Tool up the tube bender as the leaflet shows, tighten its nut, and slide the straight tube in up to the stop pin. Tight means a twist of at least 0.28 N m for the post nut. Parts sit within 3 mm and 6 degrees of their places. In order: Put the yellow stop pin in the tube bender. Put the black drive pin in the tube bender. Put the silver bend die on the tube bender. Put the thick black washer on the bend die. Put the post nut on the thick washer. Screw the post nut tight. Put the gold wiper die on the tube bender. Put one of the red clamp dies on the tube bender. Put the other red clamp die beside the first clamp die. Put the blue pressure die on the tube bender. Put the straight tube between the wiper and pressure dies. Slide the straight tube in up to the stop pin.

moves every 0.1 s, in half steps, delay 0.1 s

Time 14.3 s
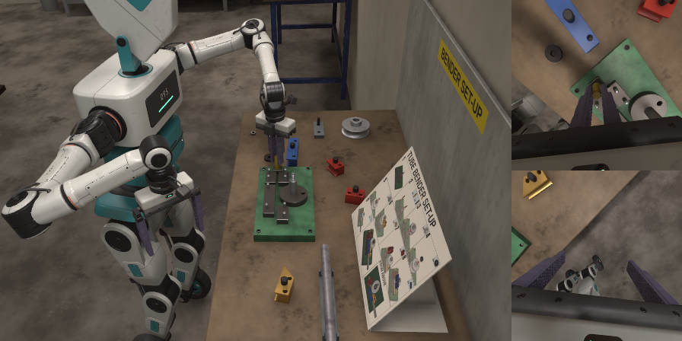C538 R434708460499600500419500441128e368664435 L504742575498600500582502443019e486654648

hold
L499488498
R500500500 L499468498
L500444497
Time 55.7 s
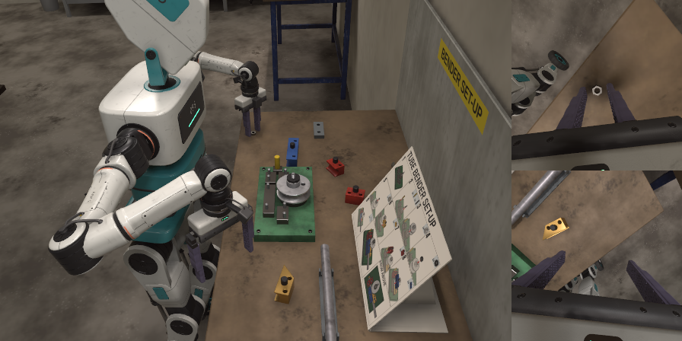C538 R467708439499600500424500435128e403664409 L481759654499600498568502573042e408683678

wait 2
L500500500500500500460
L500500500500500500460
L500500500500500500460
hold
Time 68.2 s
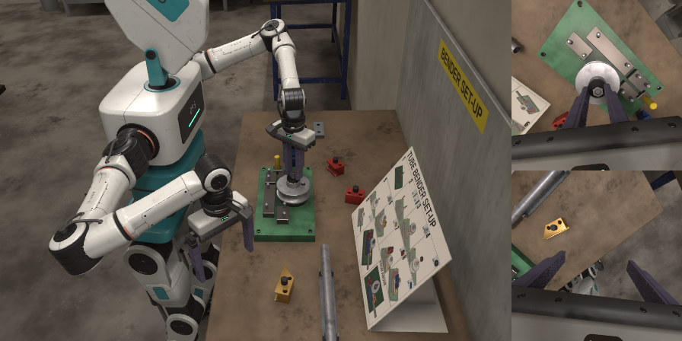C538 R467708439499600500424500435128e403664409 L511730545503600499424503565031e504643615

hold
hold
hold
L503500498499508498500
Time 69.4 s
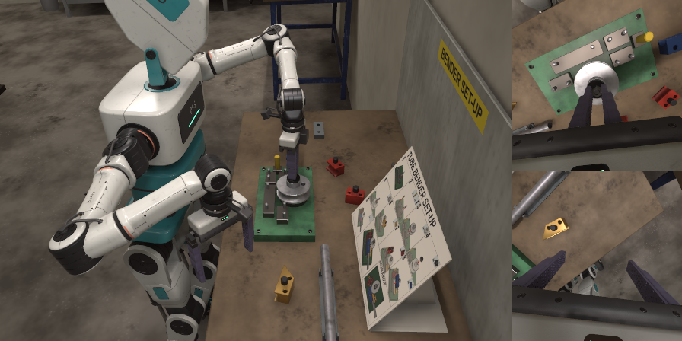C538 R467708439499600500424500435128e403664409 L515730546501600498539502592018e505648616

L500500497498608501500
L500500497498606501500
L500500497498606501500
L499500496500608500500
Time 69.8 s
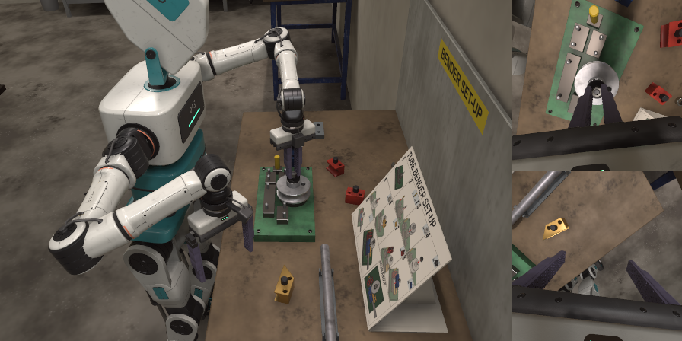C538 R467708439499600500424500435128e403664409 L517730544498600498594502535018e506651617

L498500497500608500500e501506502
L498500497498608501500
L498500497498608501500
L498500497498606501500
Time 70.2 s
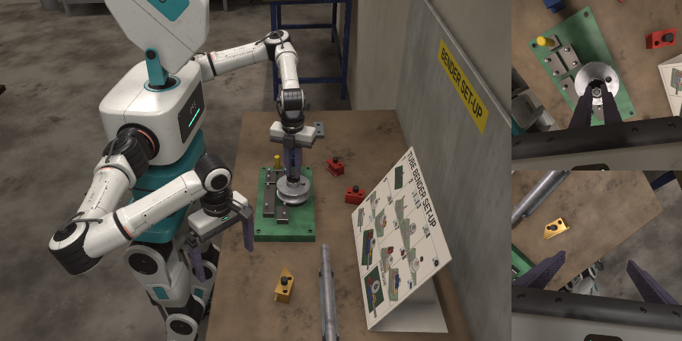C538 R467708439499600500424500435128e403664409 L517730541497600500590502456018e506653617

L498500497498606501500
L499500496500608500500
L499500496500608500500e500502497
L498500494498608501500
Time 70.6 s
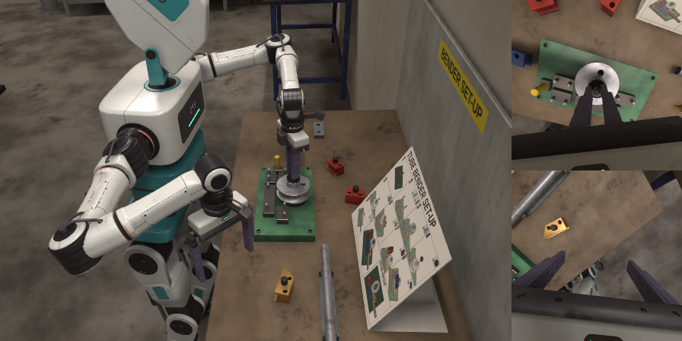C538 R467708439499600500424500435128e403664409 L515730540498600502529503404018e507656617

L499500496500608500500
L499500496500608500500
L499500496498608501500
L499500496500606500500
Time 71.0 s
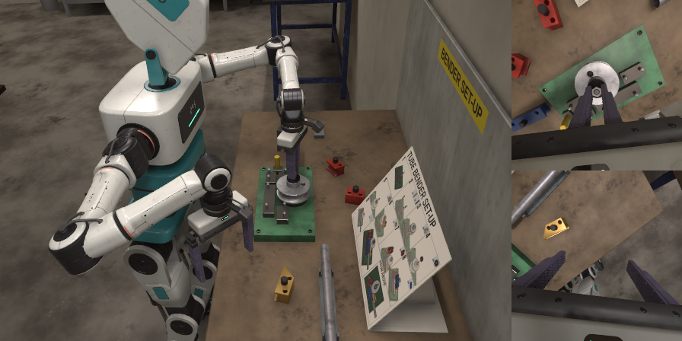C538 R467708439499600500424500435128e403664409 L512730540500600503450503413018e507657617

L498500497500606500500e500500500
L498500497498600501500
L498500497500564500500
hold
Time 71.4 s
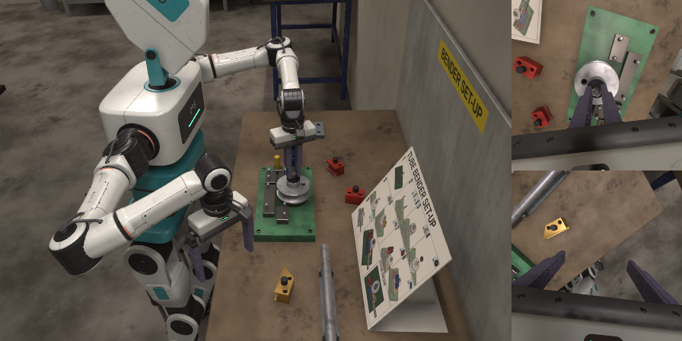C538 R467708439499600500424500435128e403665409 L510730542502600502405503470018e507658617

hold
hold
L498500497498500501515
L498500497498500501513
hold
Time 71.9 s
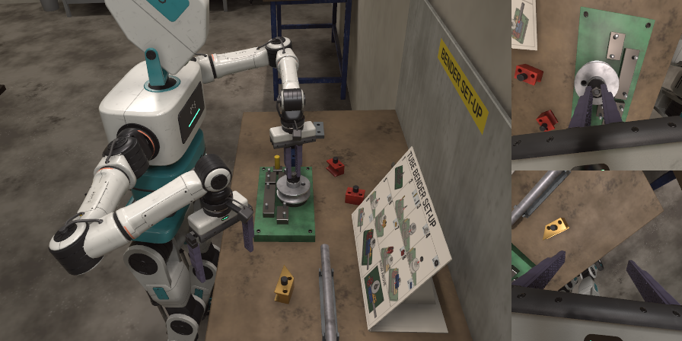C538 R467708439499600500424500435128e403665409 L510730542502600502403502474022e507659617

hold
L500500500500474500500
L500500500500432500500
L500500500500404500500
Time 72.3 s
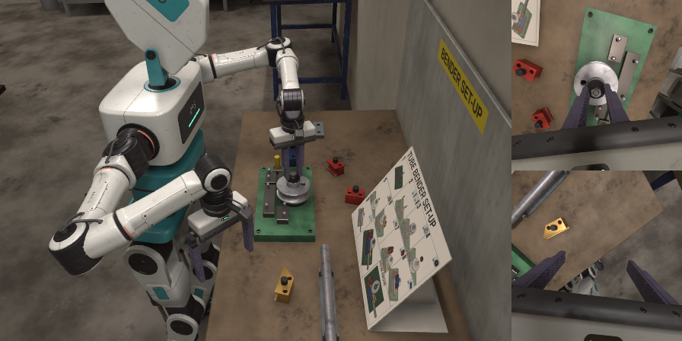C538 R467708439499600500424500435128e403665409 L510730541502600502408502460031e507659617

L500500500500396500500
L501500502500394500500
L501500502500394500500e498488501
L501500502500394500500
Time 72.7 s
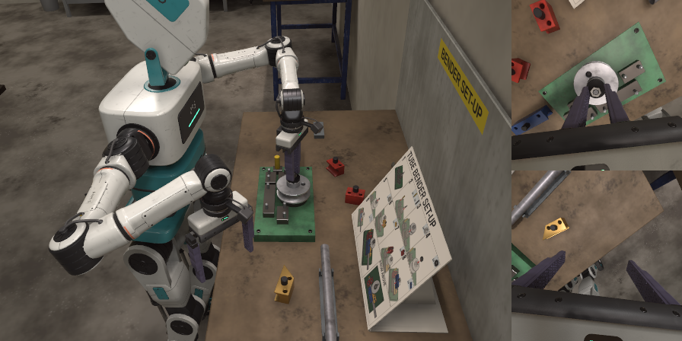C538 R467708439499600500424500435128e403665409 L512730539500600503464502407031e507658617

L500500500498394501500
L499500498498394501500
L500500500501394502500
L500500500501394502500e499488498
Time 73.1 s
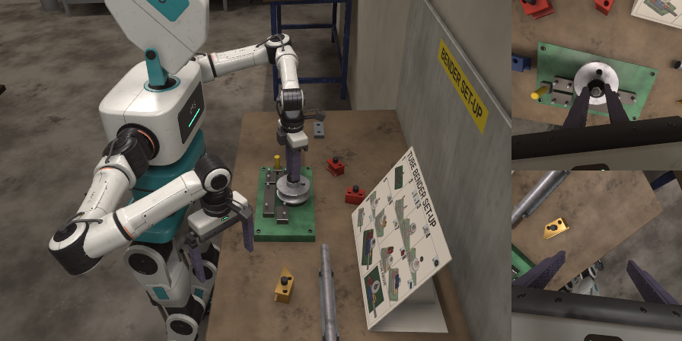C538 R467708439499600500424500435128e403664409 L515730539498600501542502409031e507656617

L500500500500394500500
L499500498500396500500
L499500498500396500500
L502500499500394500500e497484500
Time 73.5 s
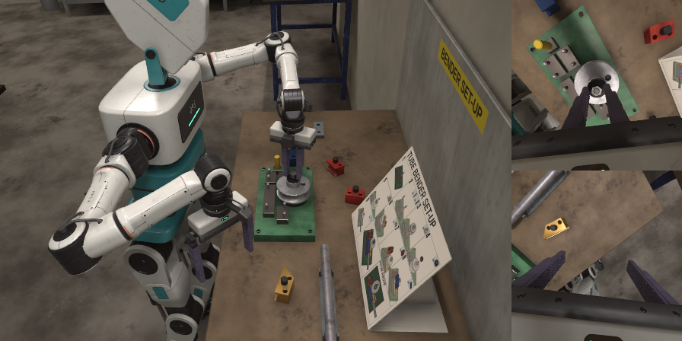C538 R467708439499600500424500435128e403664409 L517730541497600499594503467031e506654617

L500500500500394500500
L500500500500394500500
L498500501500394500500
L500500500500394500500
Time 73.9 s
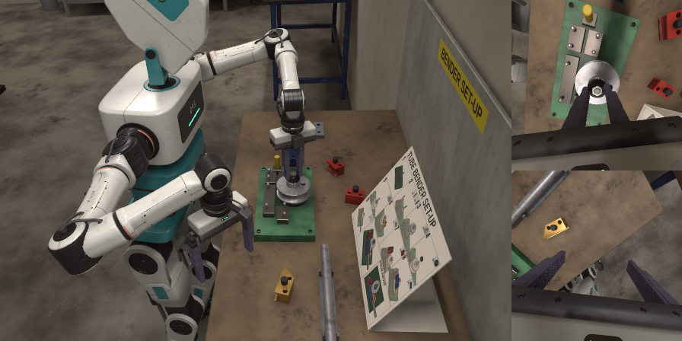C538 R467708439499600500424500435128e403664409 L517730544498600498589503546031e506651616

L500500500500394500500
L501500502500394500500e496484498
L501500502500394500500
L500500500500394500500
